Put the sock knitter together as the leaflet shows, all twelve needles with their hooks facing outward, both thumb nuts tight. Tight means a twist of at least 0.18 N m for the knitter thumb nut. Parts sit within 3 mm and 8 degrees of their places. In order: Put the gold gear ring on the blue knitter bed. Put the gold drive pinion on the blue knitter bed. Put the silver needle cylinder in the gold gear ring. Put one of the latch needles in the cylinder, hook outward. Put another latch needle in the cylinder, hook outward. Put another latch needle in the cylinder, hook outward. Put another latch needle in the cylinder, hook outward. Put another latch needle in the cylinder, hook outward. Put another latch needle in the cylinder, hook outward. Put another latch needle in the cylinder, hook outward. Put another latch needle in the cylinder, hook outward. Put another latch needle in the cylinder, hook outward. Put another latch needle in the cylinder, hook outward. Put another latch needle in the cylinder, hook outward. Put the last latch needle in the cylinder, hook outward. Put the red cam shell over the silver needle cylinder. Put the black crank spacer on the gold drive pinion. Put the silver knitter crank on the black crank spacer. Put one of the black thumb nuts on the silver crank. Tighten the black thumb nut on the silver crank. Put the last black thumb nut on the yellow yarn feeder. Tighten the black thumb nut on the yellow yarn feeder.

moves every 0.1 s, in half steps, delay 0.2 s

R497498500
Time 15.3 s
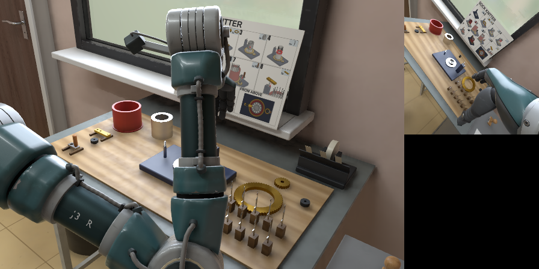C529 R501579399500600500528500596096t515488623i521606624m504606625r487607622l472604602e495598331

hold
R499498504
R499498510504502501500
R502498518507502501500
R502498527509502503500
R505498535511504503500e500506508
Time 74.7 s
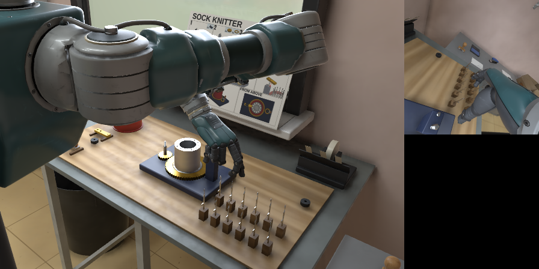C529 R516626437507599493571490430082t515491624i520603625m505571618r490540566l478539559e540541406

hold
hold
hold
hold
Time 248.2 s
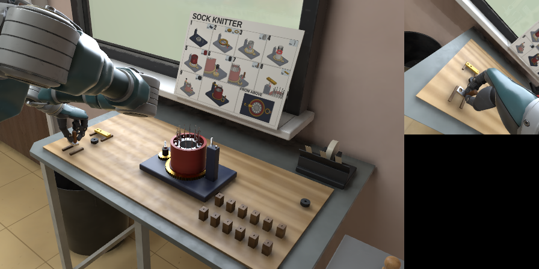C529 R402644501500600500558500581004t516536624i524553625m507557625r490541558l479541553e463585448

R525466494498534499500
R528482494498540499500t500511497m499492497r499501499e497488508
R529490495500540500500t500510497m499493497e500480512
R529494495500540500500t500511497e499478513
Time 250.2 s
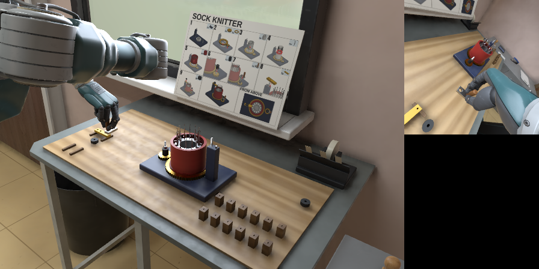C529 R432630497500600500592500460003t515536624i524553625m506557625r490543556l478542551e468565456

R529492495498540499500e514462504
R529492495500540500500e514462504
R529494495500540500500t500511497e516464501
R530496493500540500500e512466503
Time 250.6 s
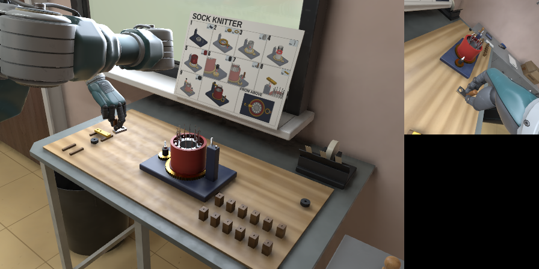C529 R438629496500600500577500436003t515536624i524553625m506557625r490543556l478542551e471560456

R529494495500540500500t500512496i499496498m500492496e514464500
R529492495500542500500e517478496
R529494495500542500500i499495498e519494493
R530494493500540500500t499510497i499497499m499492497
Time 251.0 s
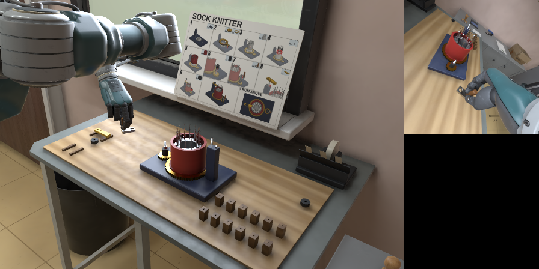C529 R445628495500600500555500417003t515537624i524553625m506557625r490543556l478542551e475552456

R529494492500540500500t499509497
R528494494499540502500
R528494494499540502500
R529494495500540500500
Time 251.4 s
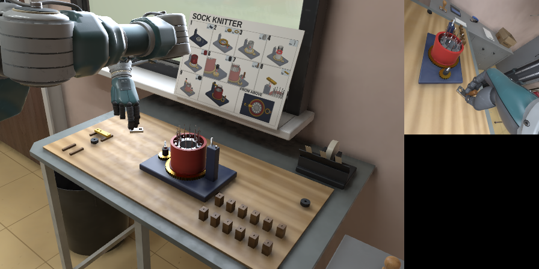C529 R451627494500600500529500404003t515537624i524553625m506557626r490543556l478542551e480552454

R529494495501540498500
R528494494500540500500
R528494494500540500500
R529494495500540500500
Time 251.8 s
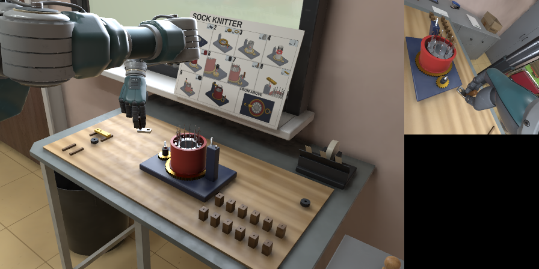C529 R457626493500600500500500400003t515537624i524553625m506557626r490543556l478542551e486552450

R528494494500540500500
R528494494500540500500t499511497m500492496
R528494494500540500500
R529496495500540500500
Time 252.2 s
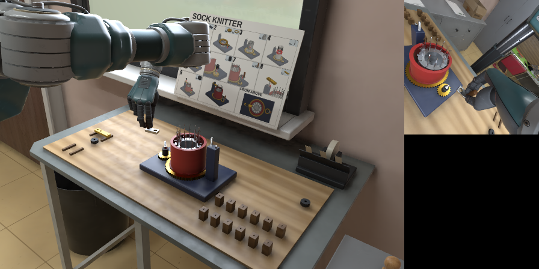C529 R464625492500600500472500404003t515537624i524553625m506557626r490543556l478542551e492553445

R528502494500540500500t500511496i499496499
R521516497500532500500t500512496m500491496
R514530497500520500500
R504526498500510500500i499496498
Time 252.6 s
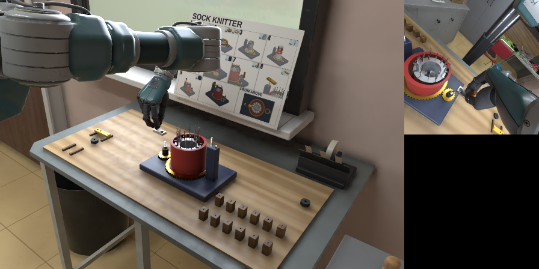C529 R470625491500600500446500416003t515537624i524553625m506557626r490543556l478542551e498554440

hold
hold
hold
hold
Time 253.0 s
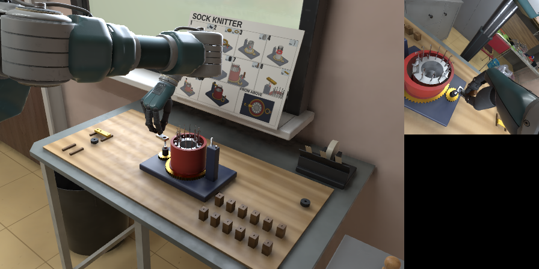C529 R471630491499600500440500420003t515537624i524553625m507557626r490543556l478542551e498556438

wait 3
R497500498501496498500
R495504497503490499500
R495508497502488501500
R498510496502492501500
R498510496
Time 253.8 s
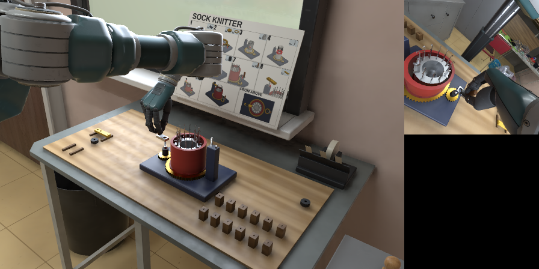C529 R471630491500600501443501418003t515537624i524553625m507557626r490543556l478542551e498556438

R497510498
R497512498
R497512501i499497499m499490495
R498512499
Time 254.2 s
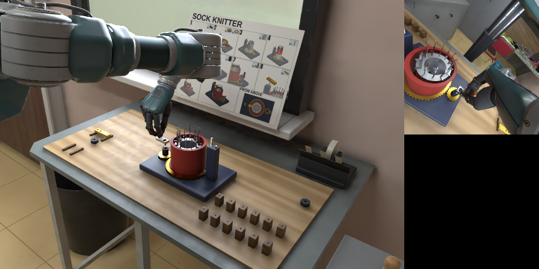C529 R471632490499600502446501416003t515537624i524553625m507557626r490543556l478542551e498557439

R498510499
R497510498
R497510501
R498512499
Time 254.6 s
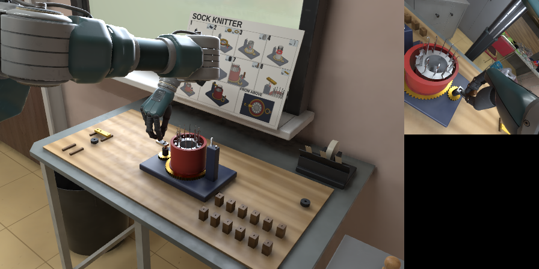C529 R471635490499600502446501416003t516537624i524553625m507557626r490543556l478542551e497559439

R497512498
R497508498
Rt500513495
hold
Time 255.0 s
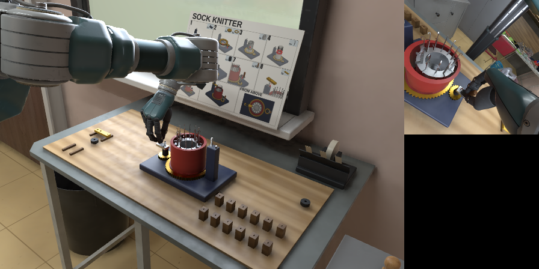C529 R471637491499600502446501416003t515537624i524553625m507557626r490543556l478542551e496560439

hold
R498502496500498500500
R498500496500492500500
R496500495500486500500
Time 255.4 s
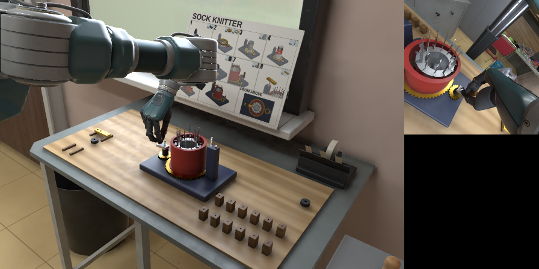C529 R471638491499600502446501416003t516537624i524553625m507557626r490543556l478542551e496560439

R498500496500488500500
R497500498
Rt500514495m499489494
hold
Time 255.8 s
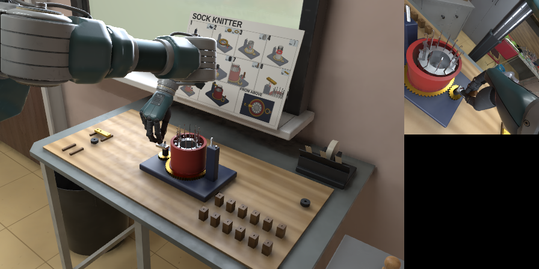C529 R471638490499600502452501412003t515537624i524553625m507557626r490543556l478542551e496560440

Rt500509497i499499499m499493496
Rt500503499i500499500m500498499
R497498498t500499500i500501500m500501500
Rt500499500i500501500m500501500
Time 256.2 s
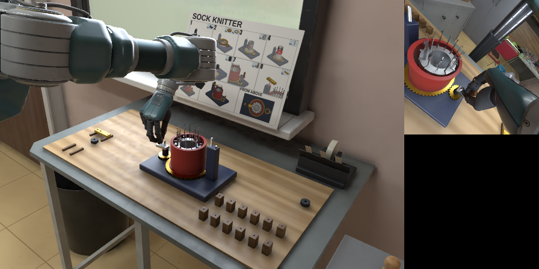C529 R471638490499600502452501412003t515536624i524553625m507557625r490543556l478542551e495560440

Rt500498500i500502500m500502500
R498498499t500498500i500503500m500502500
Rt500495500i500508500m500506500r500499501l500499501
Rm500504500r500500503l500499504
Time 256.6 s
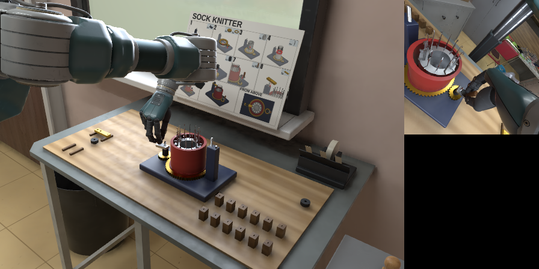C529 R471637490499600502452501412007t515534624i524554625m506559626r490543556l478542551e496560440

Rt500498500r500499504l500499503
R498494499r500499503l501498506
R497474498i500501501r500497504l500500503
R496450500r500498504l500500503
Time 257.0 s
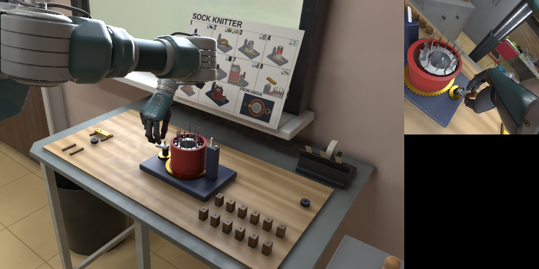C529 R471637490499600502452501412018t515530624i524562625m507563626r490542559l478540554e496560440

R494428501501494498500l500500502
R488420504500486500500r500500502
R474440515498464499500r500500502
R458468526498440499500l501500501
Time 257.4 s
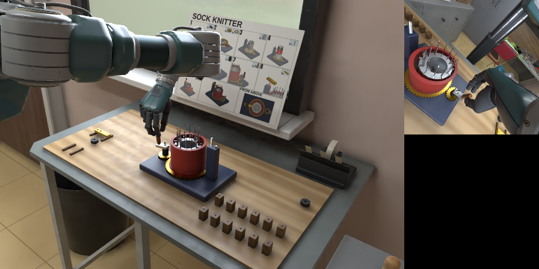C529 R471629490499600502454501411018t515530624i524563626m507563626r490540563l478540558e498555439

R446494532498426499500
R445504534500422500500r500501501
R449510532501422498500
R449508532501424498500
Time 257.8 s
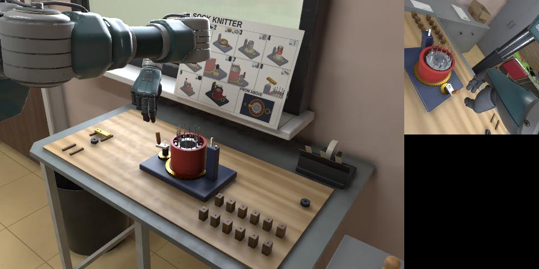C529 R464620495498600501488501401018t515530624i524563626m507563626r490540565l479539559e490551447

R449508532501424498500
R446510532501424498500
R446510532501424498500e444506526
R448508534501424498500e454524516
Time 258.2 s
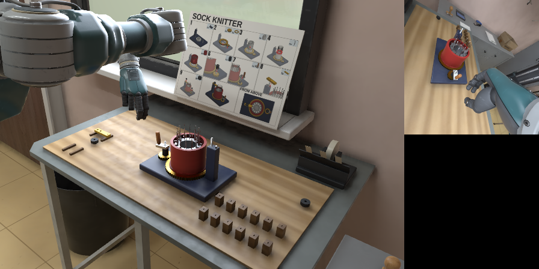C529 R455622501498600500536501407018t515530624i524563626m507563626r490540566l479539559e476550456

R448508534500422500500e463538510
R449510532500422500500e472540504
R449510532501424498500e476536501
R449510532503424499500e484530499
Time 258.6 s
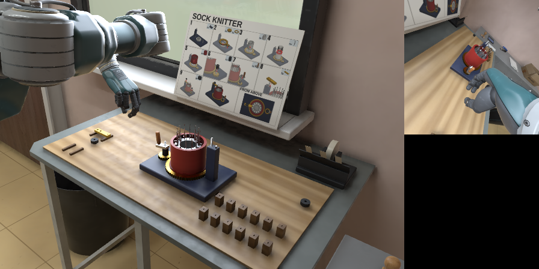C529 R444624509499600499583501445018t515530624i524563626m507563626r490540566l479539559e467553459

R449512532503424499500e488532497
R450512530502424501500e493530496
R450510530502424501500e500526493
R449510532502424501500e503524492
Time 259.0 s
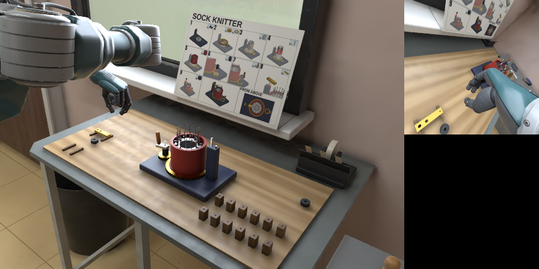C529 R434627516500600499600500496018t515530624i524563626m507563626r490540566l479539559e463559459

R449510532502422501500e504520493
R450510530502424501500e508520491
R457508527502430501500e511518490
R463506524502442501500e510514492
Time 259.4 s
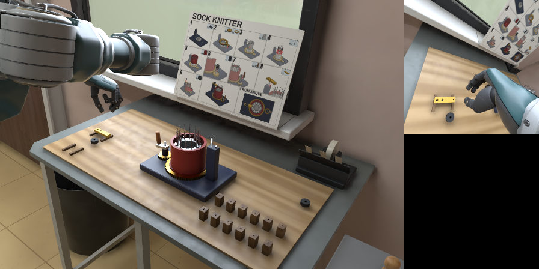C529 R423629523500600499587501548018t515530624i524563626m507563626r490540566l479539559e463564458

R479504515502466501500e507504497
R492502505502486501500
R498500499
hold
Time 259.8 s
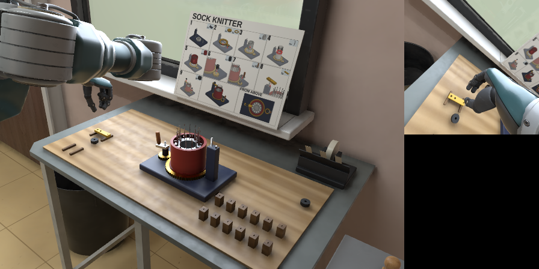C529 R416630528501600499562500579018t515530624i524563626m507563626r490540566l479539559e464566457

hold
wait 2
R501502498
hold
hold
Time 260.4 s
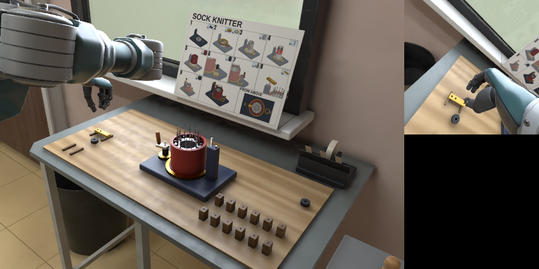C529 R416630528500600500560500580018t515530624i524563626m507563626r490540566l479539559e465566457

hold
R498516499t500495500i500505500m500505500
R498536499t500492500i500508500m500508500e489532491
R498556499e485550483
R498566499e482548484
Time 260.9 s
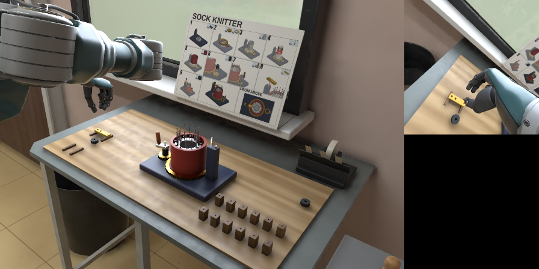C529 R416632528500600500561500580019t515530624i524564626m507564626r490540566l479539559e465567457

R498566499
R497558498
R499548497
R499540497
